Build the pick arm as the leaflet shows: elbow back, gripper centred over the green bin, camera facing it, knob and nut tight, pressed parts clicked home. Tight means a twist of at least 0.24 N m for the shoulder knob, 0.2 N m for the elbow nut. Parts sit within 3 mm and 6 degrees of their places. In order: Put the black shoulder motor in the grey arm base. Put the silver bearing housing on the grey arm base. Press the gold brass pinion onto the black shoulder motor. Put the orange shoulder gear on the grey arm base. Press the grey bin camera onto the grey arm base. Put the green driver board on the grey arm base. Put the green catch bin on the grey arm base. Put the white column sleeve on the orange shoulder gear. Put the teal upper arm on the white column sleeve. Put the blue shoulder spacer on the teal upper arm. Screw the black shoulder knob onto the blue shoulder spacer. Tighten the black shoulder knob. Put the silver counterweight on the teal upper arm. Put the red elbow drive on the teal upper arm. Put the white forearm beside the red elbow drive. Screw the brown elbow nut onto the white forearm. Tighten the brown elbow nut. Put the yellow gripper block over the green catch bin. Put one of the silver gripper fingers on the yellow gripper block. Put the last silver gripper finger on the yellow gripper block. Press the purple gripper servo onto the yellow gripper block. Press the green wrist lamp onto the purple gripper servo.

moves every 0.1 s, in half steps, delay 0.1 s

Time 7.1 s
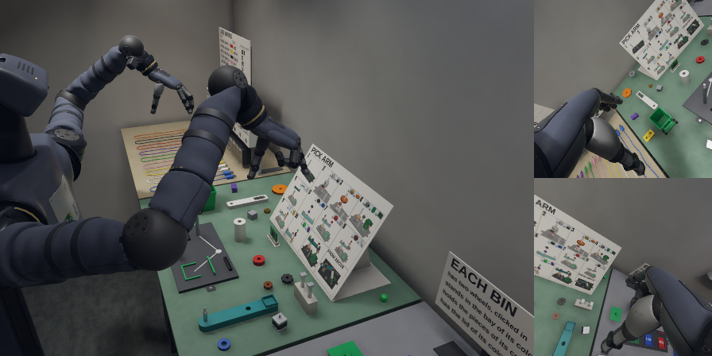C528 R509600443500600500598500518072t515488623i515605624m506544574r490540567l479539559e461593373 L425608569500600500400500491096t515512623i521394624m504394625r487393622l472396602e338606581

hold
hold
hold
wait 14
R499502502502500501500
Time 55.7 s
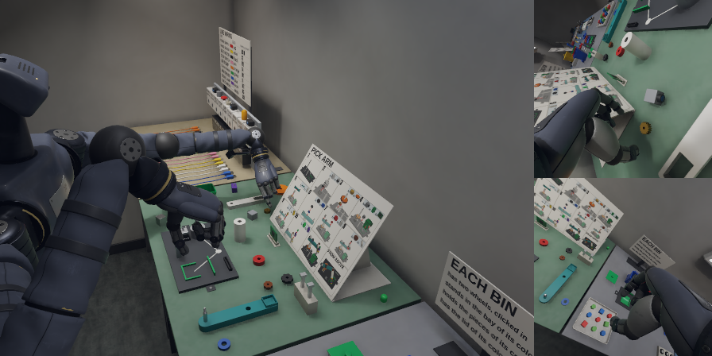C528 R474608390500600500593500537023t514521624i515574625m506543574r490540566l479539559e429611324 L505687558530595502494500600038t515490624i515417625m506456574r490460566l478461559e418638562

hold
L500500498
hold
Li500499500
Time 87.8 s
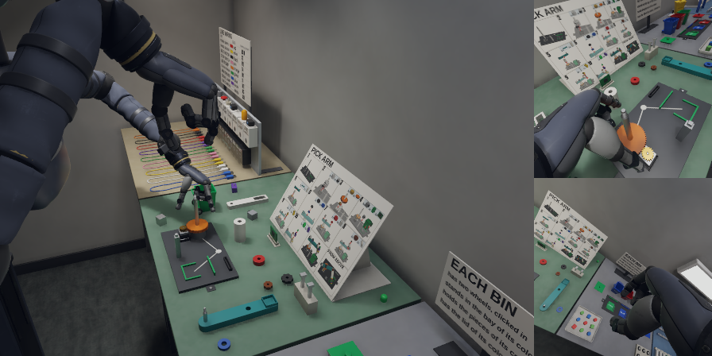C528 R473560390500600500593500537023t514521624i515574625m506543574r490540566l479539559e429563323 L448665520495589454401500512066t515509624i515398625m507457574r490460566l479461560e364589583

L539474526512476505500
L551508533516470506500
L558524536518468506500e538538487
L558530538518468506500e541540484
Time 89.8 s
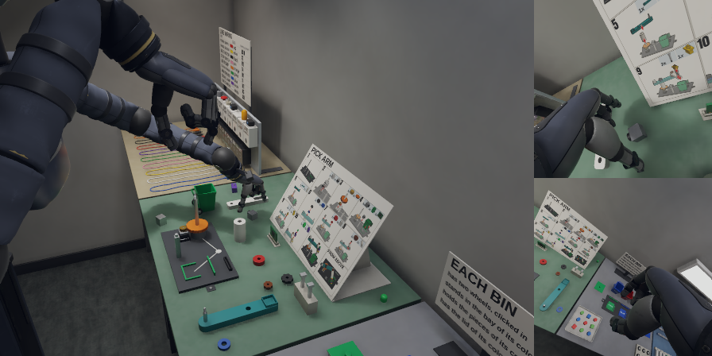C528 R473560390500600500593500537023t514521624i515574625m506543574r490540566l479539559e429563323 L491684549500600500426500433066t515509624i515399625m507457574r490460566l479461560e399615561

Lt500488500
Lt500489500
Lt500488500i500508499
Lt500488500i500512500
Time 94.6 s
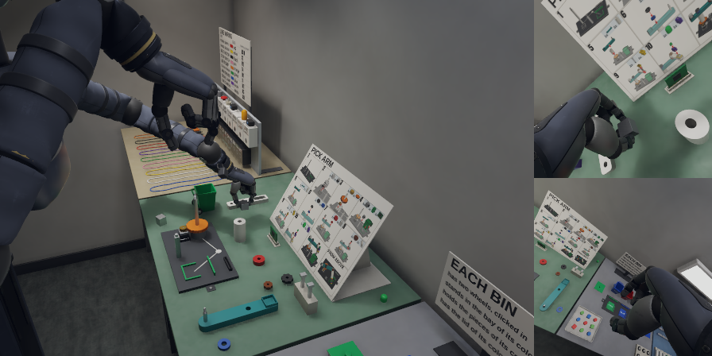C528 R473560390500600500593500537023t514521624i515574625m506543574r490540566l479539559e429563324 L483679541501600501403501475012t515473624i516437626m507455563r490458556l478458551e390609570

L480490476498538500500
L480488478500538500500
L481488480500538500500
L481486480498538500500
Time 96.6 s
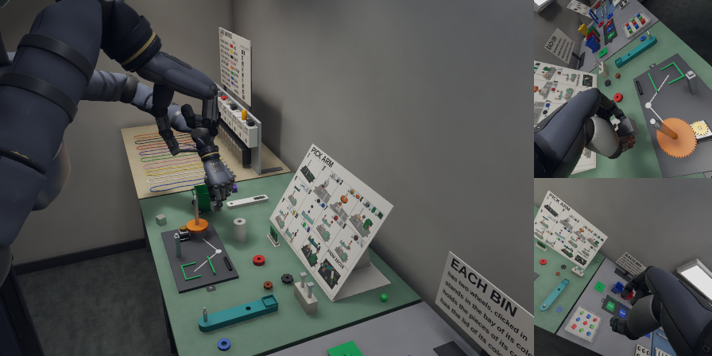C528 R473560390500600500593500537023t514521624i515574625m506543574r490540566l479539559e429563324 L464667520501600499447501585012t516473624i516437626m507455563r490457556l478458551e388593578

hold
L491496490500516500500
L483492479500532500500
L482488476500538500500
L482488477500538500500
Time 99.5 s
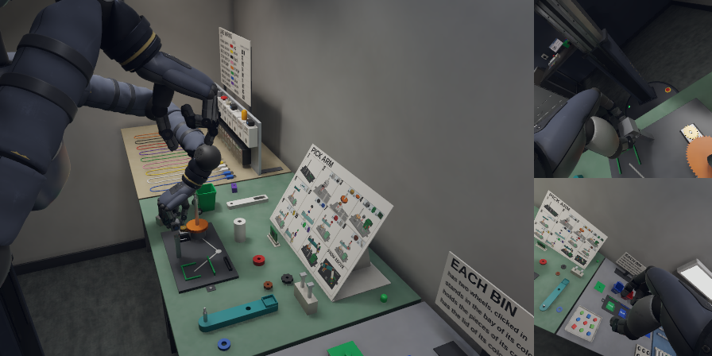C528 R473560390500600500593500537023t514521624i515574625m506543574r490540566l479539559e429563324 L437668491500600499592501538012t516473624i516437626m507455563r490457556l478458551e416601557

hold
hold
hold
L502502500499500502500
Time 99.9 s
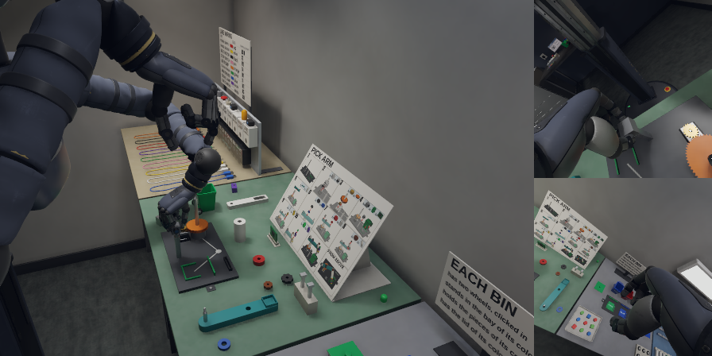C528 R473560390500600500593500537023t514521624i515574625m506543574r490540566l479539559e429563324 L437669491500600499592500538012t516473624i516437626m507455563r490457556l478458551e416601558

L504506499497502503500
L502510500
L500510500
L500510500
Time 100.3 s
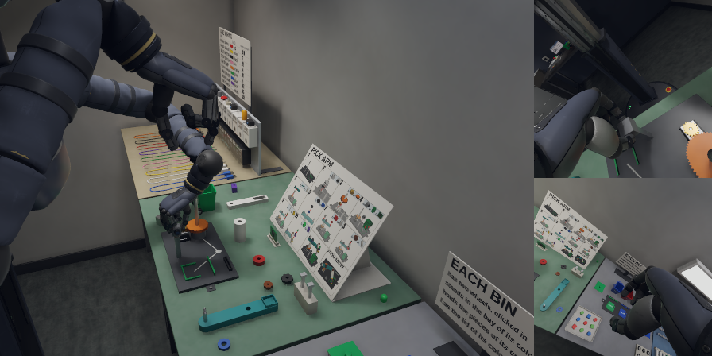C528 R473560390500600500593500537023t514521624i515574625m506543574r490540566l479539559e429563324 L437671491499600498593502537012t516473624i516437626m507455563r490457556l478458551e416603557

L500510500
L500512500
L502512500
L502510500
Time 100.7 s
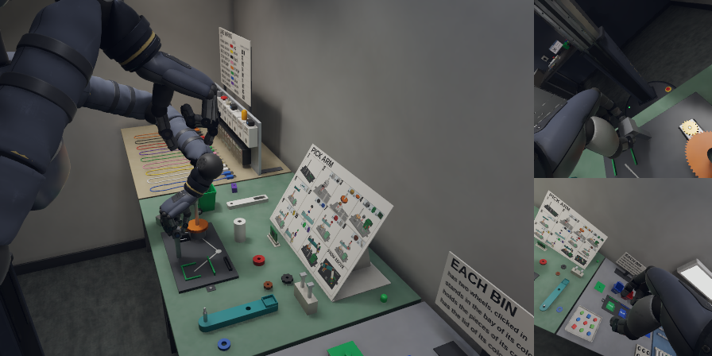C528 R473560390500600500593500537023t514521624i515574625m506543574r490540566l479539559e429563324 L437673491498600498593502537011t516472624i516437626m507455563r490457556l478458551e416604556

L502512500
L500500500
Lt500484496i502518494
hold
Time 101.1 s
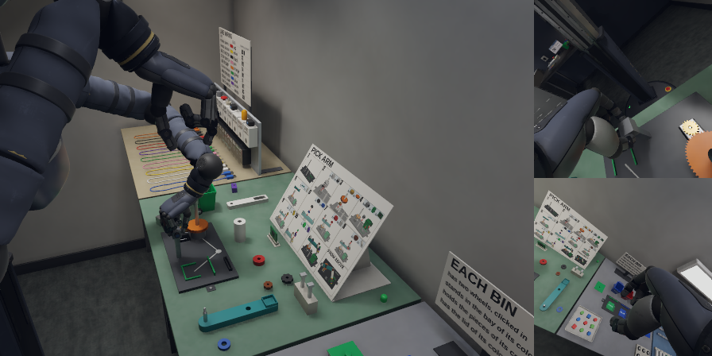C528 R473560390500600500593500537023t514521624i515574625m506543574r490540566l479539559e429563324 L437673491499600498593502537011t516472624i516437626m507455563r490457556l478458551e416604556

hold
L502500500
hold
Lt501491498i502510497
Lt500499500i500501500
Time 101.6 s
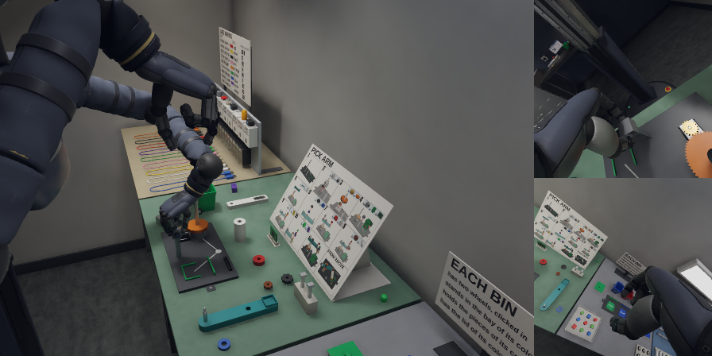C528 R473560390500600500593500537023t514521624i515574625m506543574r490540566l479539559e429563324 L437672491499600498593502537012t516473624i515437626m507455563r490457556l478458551e416604556

Lt500502500i500499500
Lt500503500i500498500
Lt500504500i500497500
Lt500506500i500492499m500500502r500501502l500501501
Lt500503500i500492499m500501506r500502503l500501503
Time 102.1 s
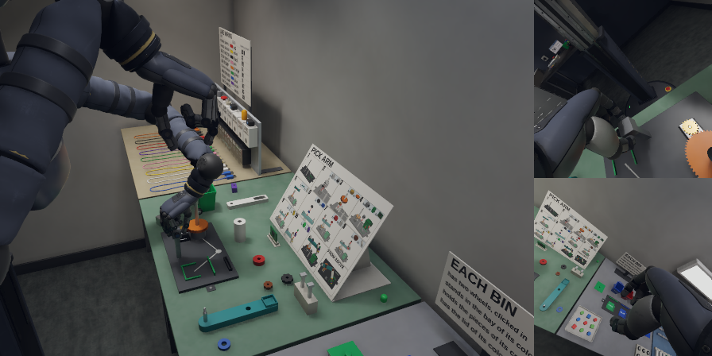C528 R473560390500600500593500537023t514521624i515574625m506543574r490540566l479539559e429563324 L438673491499600498593502537017t516476624i515433626m507455563r490457556l478458551e416604556

Lt499502500i500495499r500502507l501502506
Li500499500m500500506r500500505l501501504
Lm499500505r500501503
L498488500m499501505r500500502l501501503
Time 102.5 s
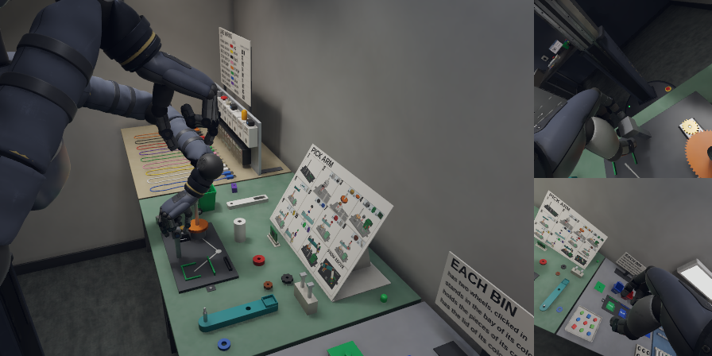C528 R473560390500600500593500537023t514521624i515574625m506543574r490540566l479539559e429563324 L438673491499600498593502537023t515479624i515427625m507455569r490459562l478460556e416604556

L498462500r500500502
L504442501500494500500r500500502
L511436504500484500500m500500501r500500502l500500502
L518448508500474500500
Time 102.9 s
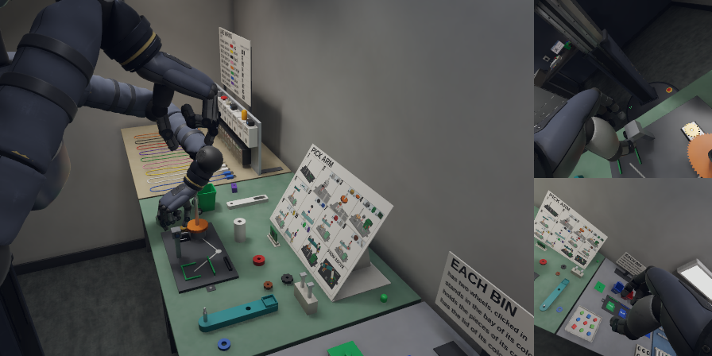C528 R473560390500600500593500537023t514521624i515574625m506543574r490540566l479539559e429563324 L438664491499600498591502541022t515479624i515427625m506457573r490459564l479461558e416599559

L525472510500468500500r500501501
L528494512499464502500
L528506512500462500500e485496514
L529506512500462500500e485492516
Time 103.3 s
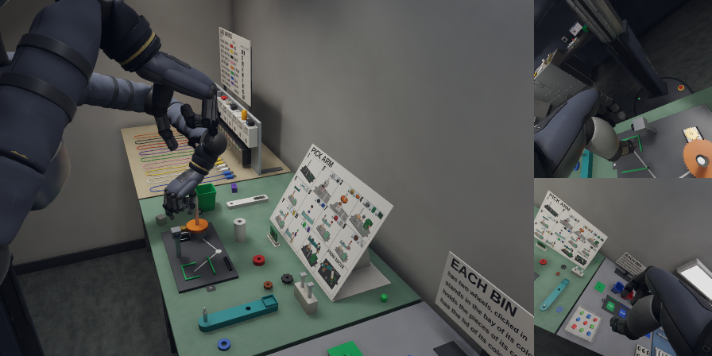C528 R473560390500600500593500537023t514521624i515574625m506543574r490540566l479539559e429563324 L444658493499600497578503562022t515479624i515427625m506457574r490460566l479461560e413598563

L529504510500462500500e485498514
L529504510500462500500
L531506509500464500500
L531506511500464498500
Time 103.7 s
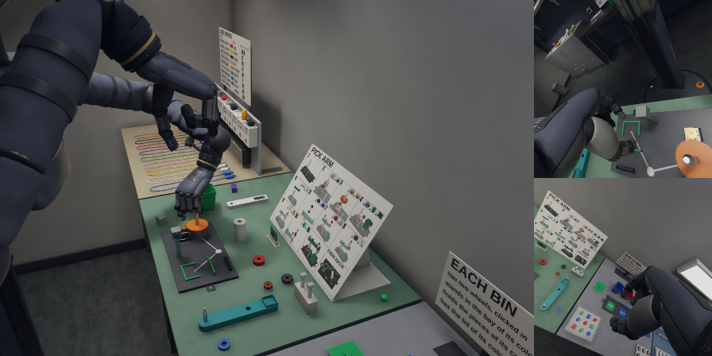C528 R473560390500600500593500537023t514521624i515574625m506543574r490540566l479539559e429563324 L451660496499600497555503584022t515479624i515427625m506457574r490460566l479461560e410598565

L529504512500462498500
L529504512502462500500
L529506512502464500500
L529506512500464500500
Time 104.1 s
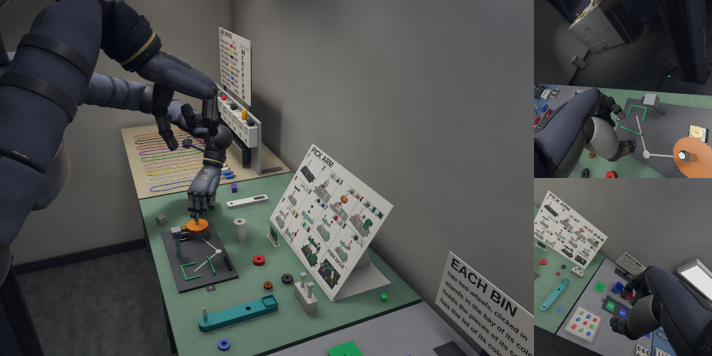C528 R473560390500600500593500537023t514521624i515574625m506543574r490540566l479539559e429563324 L457661498500600498532502595022t515479624i515427625m506457574r490460566l479461560e407598567

L529504512500464500500
L529504510500462498500e490494509
L529504510500462498500
L529504512500464500500
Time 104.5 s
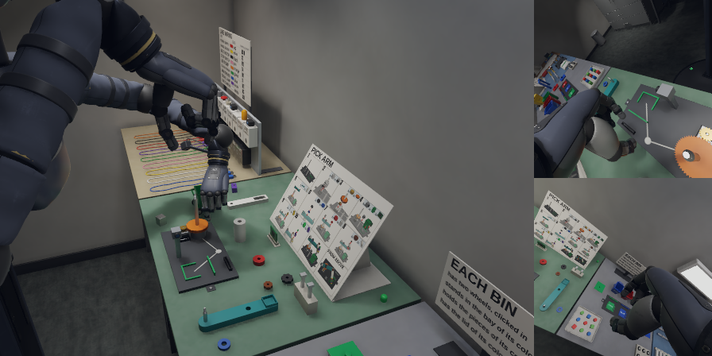C528 R473560390500600500593500537023t514521624i515574625m506543574r490540566l479539559e429563323 L465662500501600498500502600022t515479624i515427625m506457574r490460566l479461560e404598569

L527506510500464500500
L527506510500462500500
L528506512500462500500
L523504509501470498500
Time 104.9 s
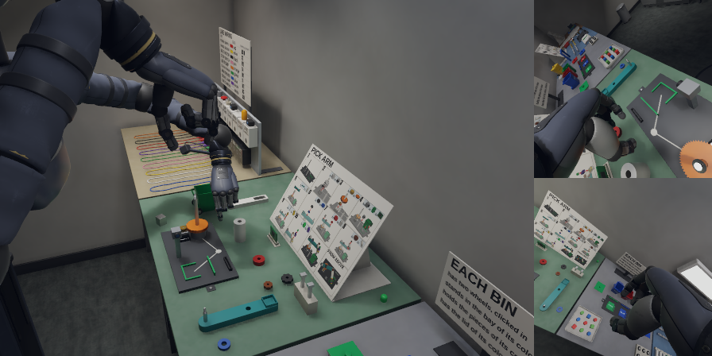C528 R473560390500600500593500537023t514521624i515574625m506543574r490540566l479539559e429563323 L471663503501600498472502596022t515479624i515427625m506457574r490460566l479461560e403598570

L509502504501486498500
hold
L500500500
L500500500500500500500
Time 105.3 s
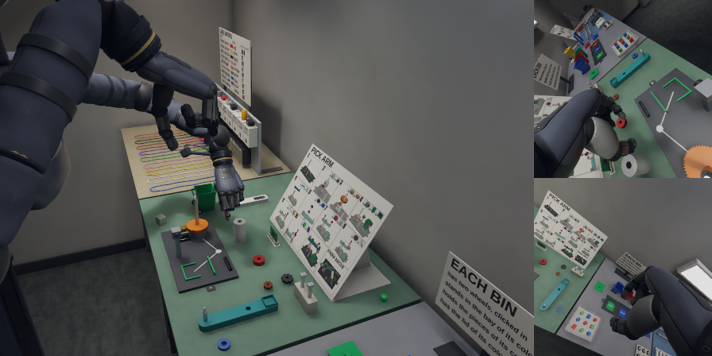C528 R473560390500600500593500537023t514521624i515574625m506543574r490540566l479539559e429563323 L472664503502600499466501594022t515479624i515427625m506457574r490460566l479461560e402598570

L506500501500492500500
L519502504500478500500
L527504508500468500500
L529504510500464500500e504492501
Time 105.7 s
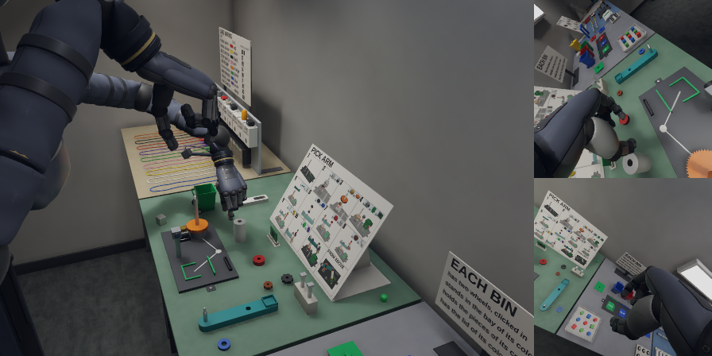C528 R473560390500600500593500537023t514521624i515574625m506543574r490540566l479539559e429563323 L476664504501600499453501588022t515479624i515427625m506457574r490460566l479461560e402598570

L529504510500462500500
L527504510500462500500
L527506508500462500500
L527504510500462500500
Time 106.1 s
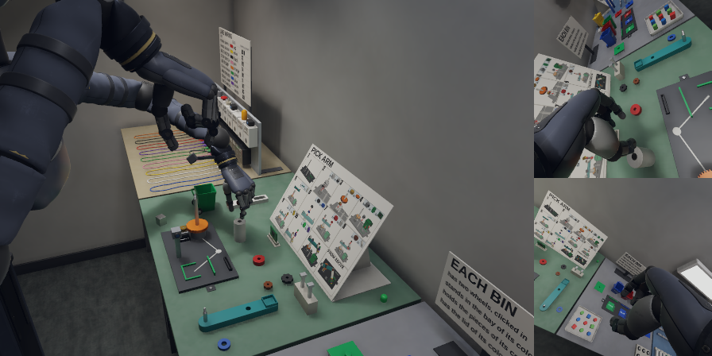C528 R473560390500600500593500537023t514521624i515574625m506543574r490540566l479539559e429563323 L482665506501600499430501571022t515479624i515427625m506457574r490460566l479461560e403597570

L529504510500462500500
L529504512502464500500
L529504512502464500500
L529502510500462500500
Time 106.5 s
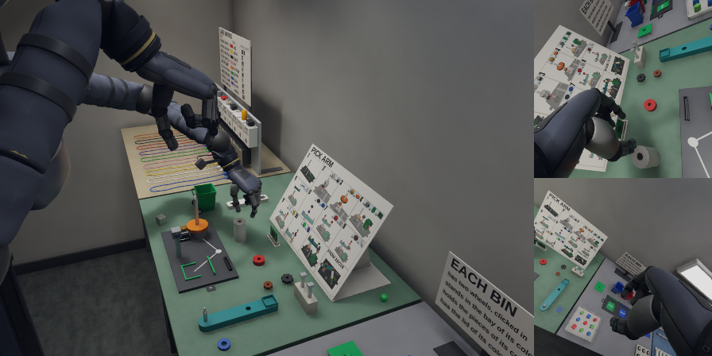C528 R473560390500600500593500537023t514521624i515574625m506543574r490540566l479539559e429563324 L489666509501600500413501549022t515479624i515427625m506457574r490460566l479461560e405600567

L529504510500462500500
L529504510500462500500
L529504512500462500500
L531504511502462500500
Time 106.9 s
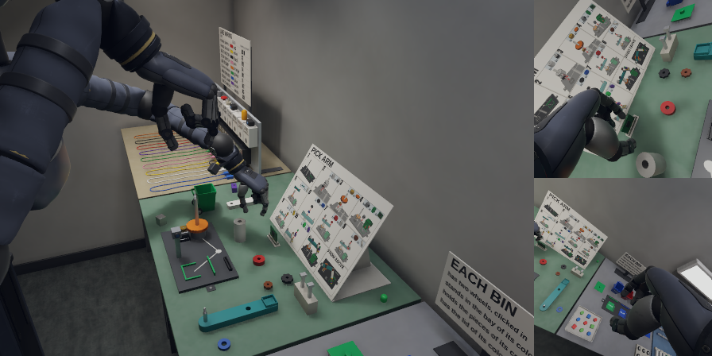C528 R473560390500600500593500537023t514521624i515574625m506543574r490540566l479539559e429563324 L495667511500600500402500522022t515479624i515427625m506457574r490460566l479461560e407604564

L529504512502462500500
L529504510500464500500
L529504510500464500500e523510474
L531504509500462500500e526508471
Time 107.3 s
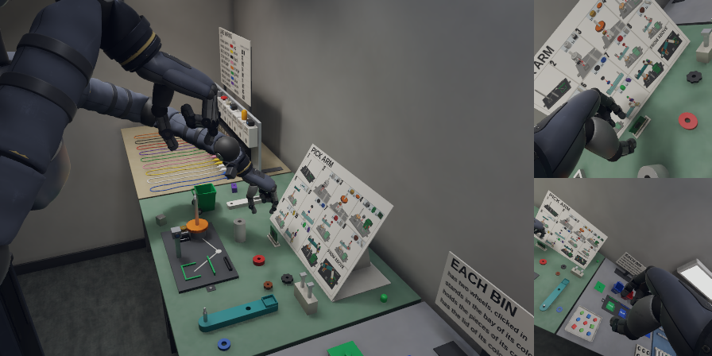C528 R473560390500600500593500537023t514521624i515574625m506543574r490540566l479539559e429563324 L502668513500600500400500493022t515479624i515427625m506457574r490460566l479461560e412607558

L531508511502462500500e526510469
L528514512502464500500
L523526509500470500500
L517540504500480500500
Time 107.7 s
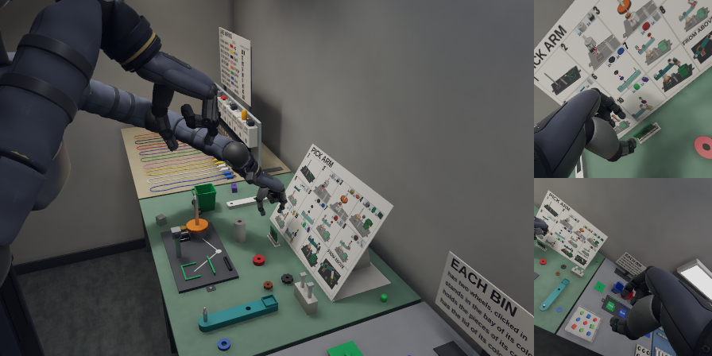C528 R473560390500600500593500537023t514521624i515574625m506543574r490540566l479539559e429563324 L508671516500600500406500467022t515479624i515427625m506457574r490460566l479461560e417610551

L511540502502488500500
hold
L500504500
hold
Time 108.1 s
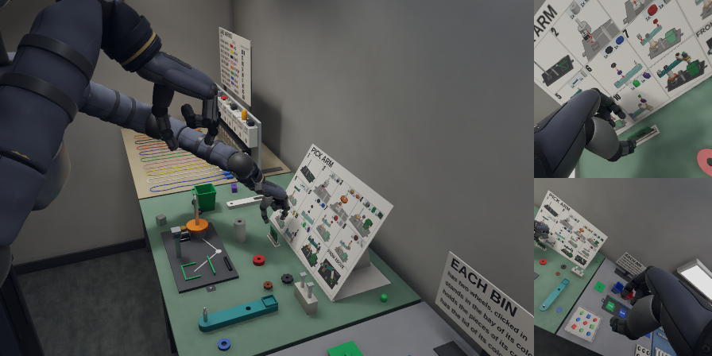C528 R473560390500600500593500537023t514521624i515574625m506543574r490540566l479539559e429563324 L509677516500600501407500462022t515479624i515427625m506457574r490460566l479461560e418612547

hold
Li500499500m500500501
Lt500506501i501492502m500499510
Lt500518502i502483502m499490531
Lt500528500i505473500m498464547
Lt500527497i507476497m500442539
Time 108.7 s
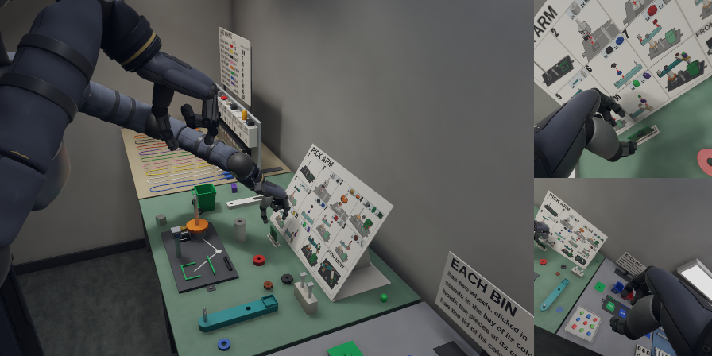C528 R473560390500600500593500537023t514521624i515574625m506543574r490540566l479539559e429563324 L509677516500600501407500462052t515496626i517410627m505448605r490460566l479461560e418612547

Li506485497m501454521
Li504494498m502472503
Lm501487500
Lt500501500
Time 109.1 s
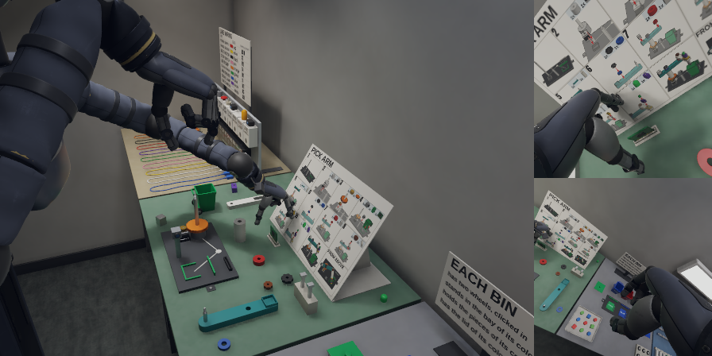C528 R473560390500600500593500537023t514521624i515574625m506543574r490540566l479539559e429563324 L509677516500600501407500462096t515512623i523396625m506400625r490460566l479461560e418612547

hold
hold
Lt500493502i500501500m500502500
Lt500488502i500509500m500511500
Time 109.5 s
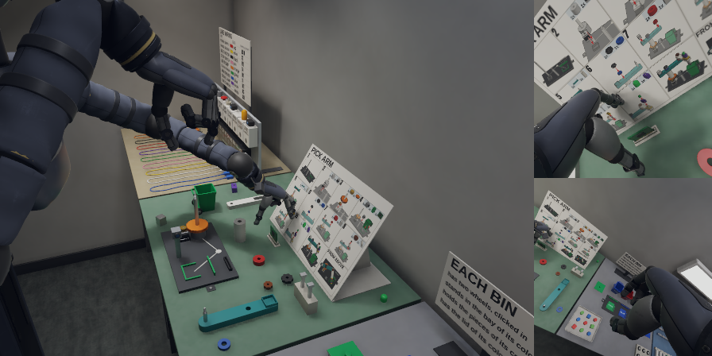C528 R473560390500600500593500537023t514521624i515574625m506543574r490540566l479539559e429563324 L509677516500600501407500462096t515513623i524398625m506394626r490460566l479461560e418612547

Lt500489501i500509500m500512500
Lt500488500m500511500
Lt500491500i500508499m500511500
Lt500489500i500510500m500511500
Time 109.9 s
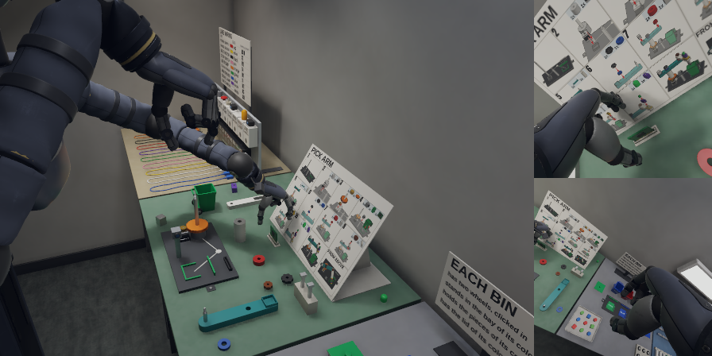C528 R473560390500600500593500537023t514521624i515574625m506543574r490540566l479539559e429563324 L509677516500600501407500462076t515498625i523408626m506407626r490460566l479461560e418612547

Lt500488500i500510500m500512500
Lt500490500i500511500m500512500
Lt500490500i500511500m500512500
Lt500491500i500512500m500513500
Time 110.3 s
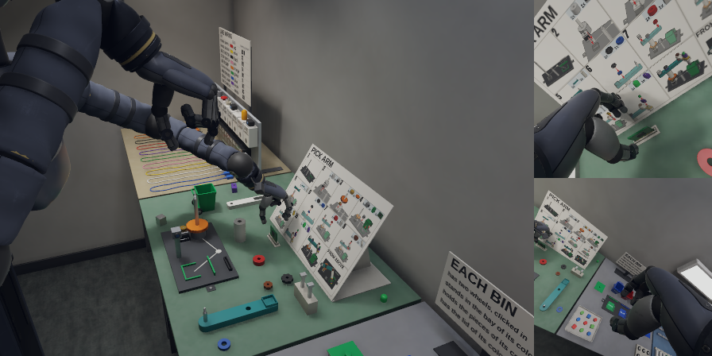C528 R473560390500600500593500537023t514521624i515574625m506543574r490540566l479539559e429563324 L509677516500600501407500462045t515484625i523423626m506423626r490460566l479461560e418612547

Lt500491500i500511500m500508500
Lt500491500i500506500m500506500
Lt500496500i500504500m500503500
Lt500499499m500502499
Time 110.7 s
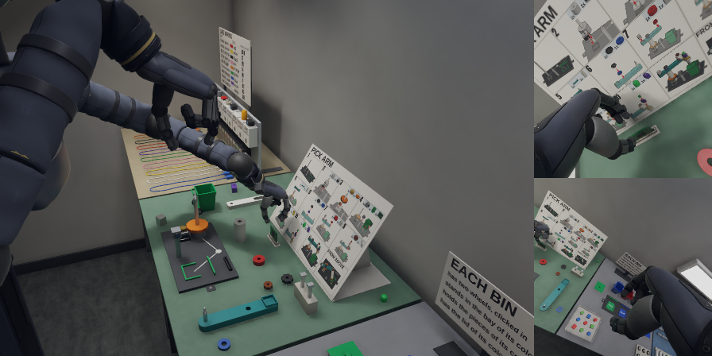C528 R473560390500600500593500537023t514521624i515574625m506543574r490540566l479539559e429563324 L509677516500600501407500462027t515475625i523433626m506432626r490460566l479461560e418612547

Lt500498500
L498512500t500498500m500501500
L498524500498498499500
L498532499
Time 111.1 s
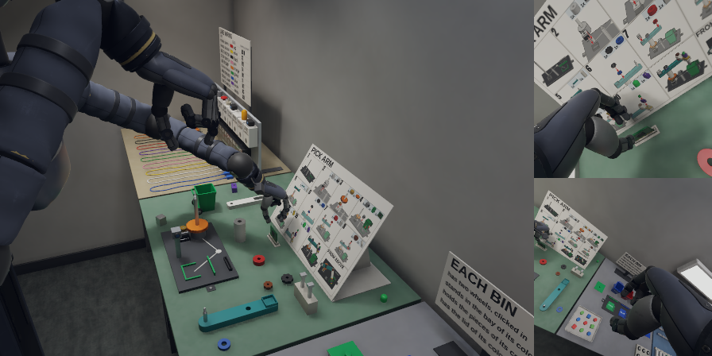C528 R473560390500600500593500537023t514521624i515574625m506543574r490540566l479539559e429563324 L509679516500600501407500462023t515473625i523434626m506434625r490460566l479461560e418613547

L500534498
L500534500
L500528500
L498518500
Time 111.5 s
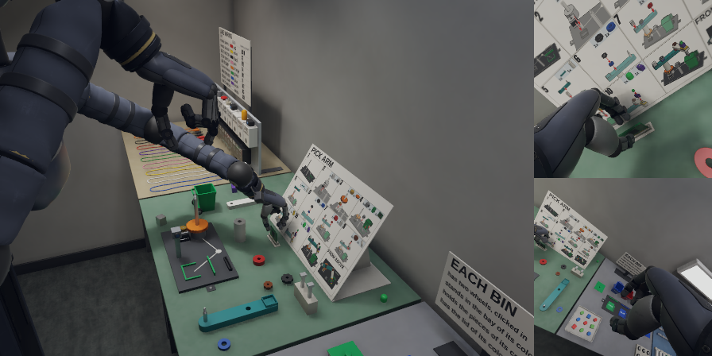C528 R473560390500600500593500537023t514521624i515574625m506543574r490540566l479539559e429563324 L509686515500600500408500462023t515472625i523434626m506434626r490460566l479461560e417616544

L498508500
hold
hold
Lt500497500i500504500m500503500
Lt500495500i500506500m500506500
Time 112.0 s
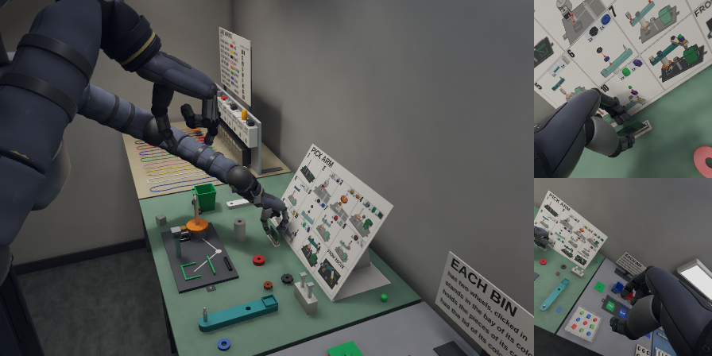C528 R473560390500600500593500537023t514521624i515574625m506543574r490540566l479539559e429563324 L509687516501600500408500462023t515472625i523434626m506434626r490460566l479461560e417617543

Lt500495500i500507500
Lt500495500i500507500m500506500
Lt500495500i500507500m500506500
Lt500495500i500507500m500506500
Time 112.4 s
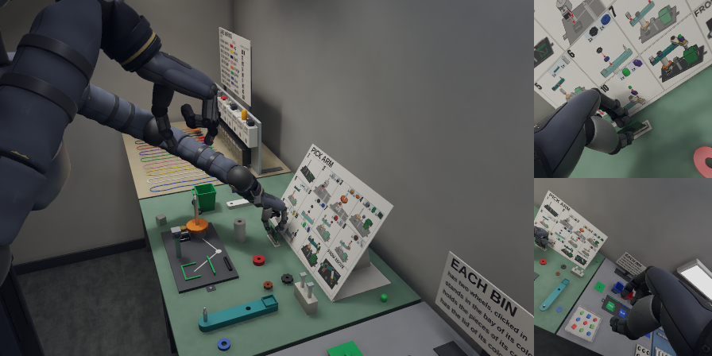C528 R473560390500600500593500537023t514521624i515574625m506543574r490540566l479539559e429563324 L509687516501600500408500462009t515466625i524442626m506441626r490460566l479461560e417617543

Lt500495499i500506499m500506499
Lt500495500i500503499m500505500
Lt500494498i499504498m500502498
Lt501489496i499506498m500503498r500500498l500500498
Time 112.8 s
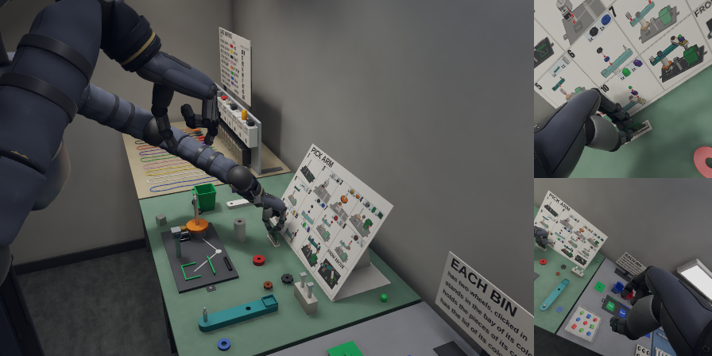C528 R473560390500600500593500537023t514521624i515574625m506543574r490540566l479539559e429563324 L509687516501600500408500462002t515464625i524447626m506447626r490460566l479461560e417617544

Lt502484494i498508497m500506496r500500497
Ll501500497
Li497509497r500500497l501499497
Lr500500497
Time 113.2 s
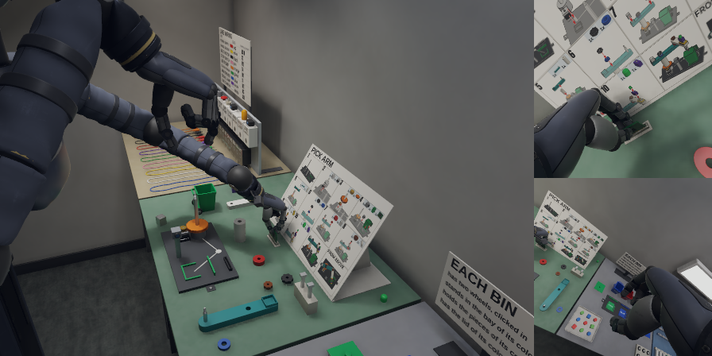C528 R473560390500600500593500537023t514521624i515574625m506543574r490540566l479539559e429563324 L509687516501600500408501462000t515461624i524448626m507447625r490460563l479461557e417617544

Ll500500498
L500500500r500500497l500500498
L498488500
L498472499r500499497l500499498
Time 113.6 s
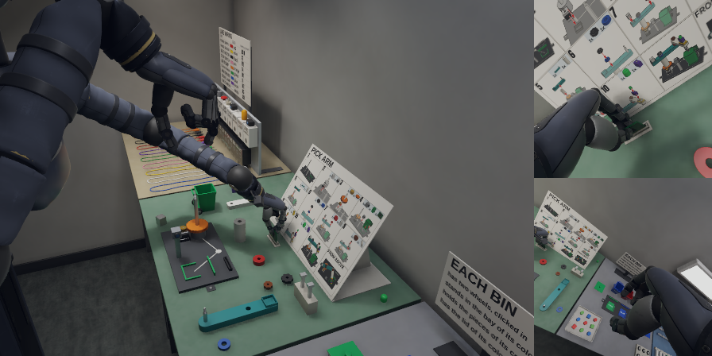C528 R473560390500600500593500537023t514521624i515574625m506543574r490540566l479539559e429563324 L509687516501600500408500462000t515462624i523448626m507448625r490460560l479460554e417616544

L489452490e499480521
L478442476e498478525
L460450460i499507497r499499499l500499498
L439466443
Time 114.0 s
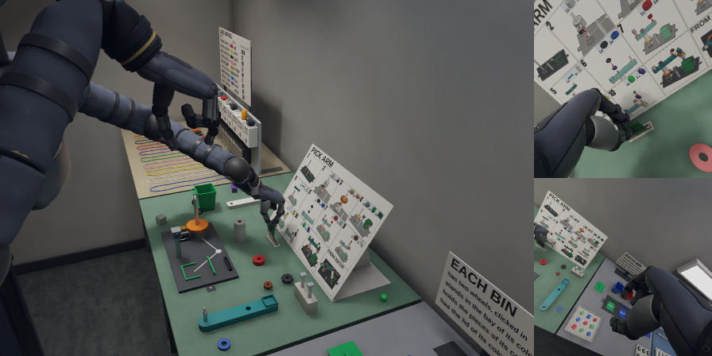C528 R473560390500600500593500537023t514521624i515574625m506543574r490540566l479539559e429563324 L506676512501600500408501461000t515462624i523449626m507448625r490459558l479459553e416613549

L430480432
L432488430r500499499
L430496430
L430500430e494518485
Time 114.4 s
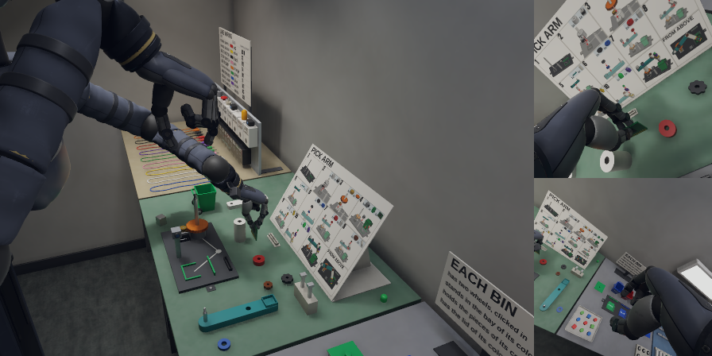C528 R473560390500600500593500537023t514521624i515574625m506543574r490540566l479539559e429563324 L491672498501600500408501461000t515462624i524449626m507448625r490458556l478458551e412617548

L432510432e495522481
L438524439e492528475
L456538461e489526478
L480544484e489520486
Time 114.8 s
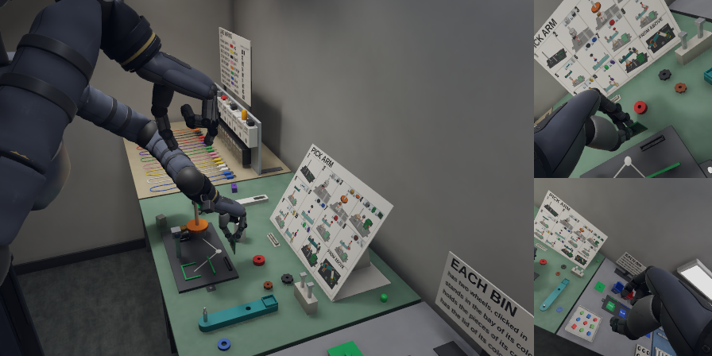C528 R473560390500600500593500537023t514521624i515574625m506543574r490540566l479539559e429563324 L476676484501600500408501462000t515462624i524449626m507448625r490458556l478458551e411623544

L493532497e494512493
hold
hold
L500500500
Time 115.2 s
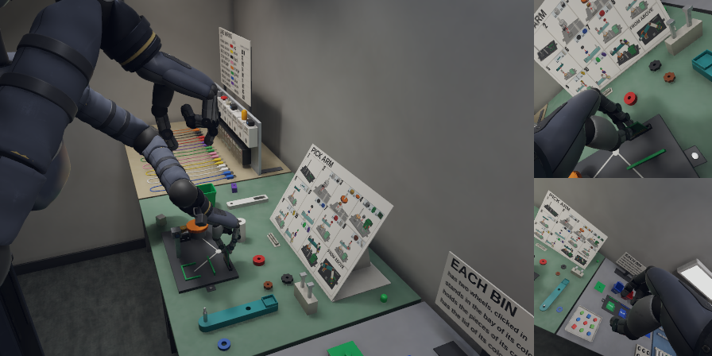C528 R473560390500600500593500537023t514521624i515574625m506543574r490540566l479539559e429563324 L475681483501600500408500462000t515462624i524449626m507448625r490458556l478458551e410624543

hold
L500502500503494493500
L501504498504490489500
L501508498502492491500
